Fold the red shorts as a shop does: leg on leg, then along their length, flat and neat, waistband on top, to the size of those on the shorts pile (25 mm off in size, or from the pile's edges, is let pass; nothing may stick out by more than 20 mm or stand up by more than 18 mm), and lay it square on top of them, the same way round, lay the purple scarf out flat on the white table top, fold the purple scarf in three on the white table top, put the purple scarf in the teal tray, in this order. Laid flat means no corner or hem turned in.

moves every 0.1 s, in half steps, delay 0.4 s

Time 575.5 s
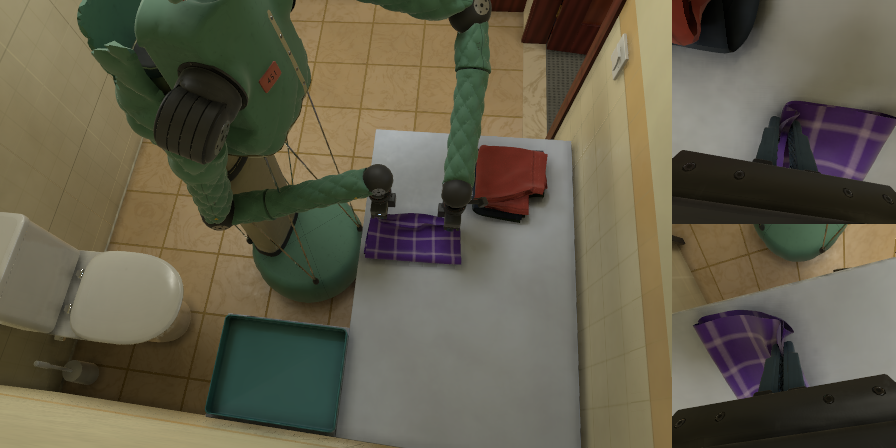C566 R495872413504600493514507599002e369843410 L548885406500600493486493401013e559774522

L498504503502500501500
R499496497 L499500502
L499496502
L499490502
R498496499498500499500 L498480499
R499494497 L498468496
R498492496 L497462493498500499500
R498490496 L498458492499500497500
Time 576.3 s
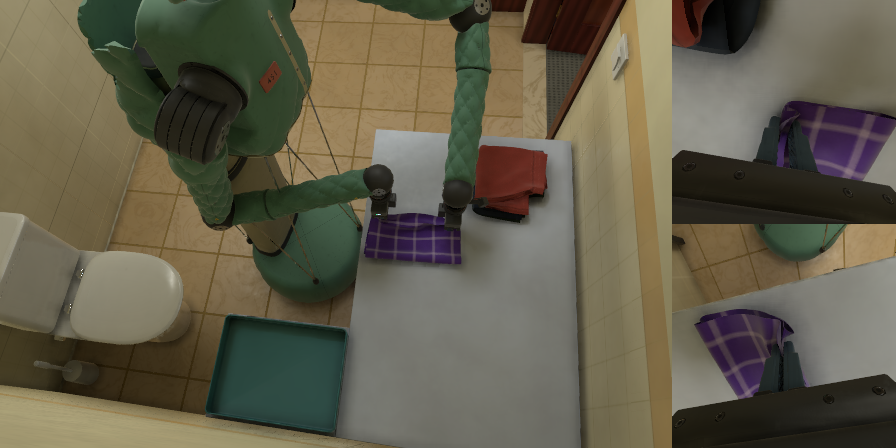C566 R495872412504600493514507599002e369843410 L548885406499600493486493401013e559774522

R499488494 L499460490499500497500
R501484491499500497500 L501458484499500497500
R502480487498500496500 L504458483499500497500
R504474483 L505458482498500496500
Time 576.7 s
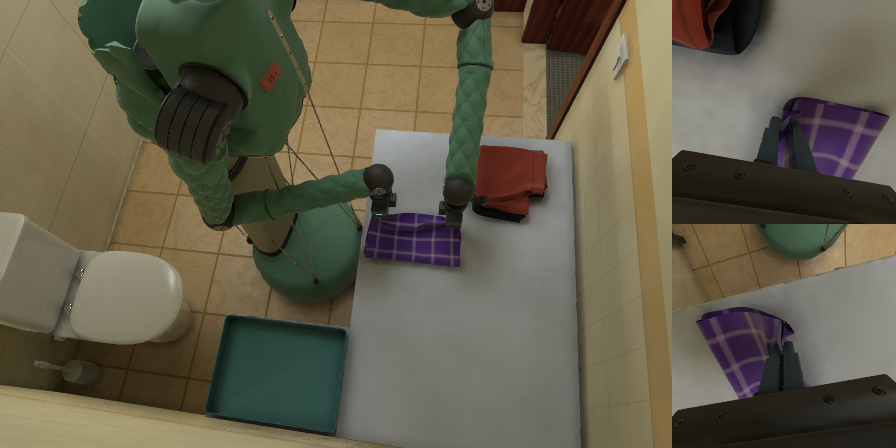C566 R495871412504600492514508599002e369843409 L548879406499600493486493401012e560771523

R506468483498500496500 L505460482
R504472486 L504468483
R500482488 L500478488498500499500
R499490494 L499488494
